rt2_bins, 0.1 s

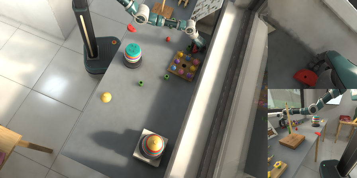R 717 -393 817, 2 -1 -100, 88 -48 2, 45, tips 15 17 124, 23 77 125, 6 76 125, -10 40 66, -21 39 60. Base. Camera 125 -1168 2061, 8 37 -93, 99 -11 4

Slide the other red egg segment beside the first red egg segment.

0 128 127 127 128 128 128 157 128 128 128 128 128 128 128 127 128 128 128 128 128 128 128 128 128 128
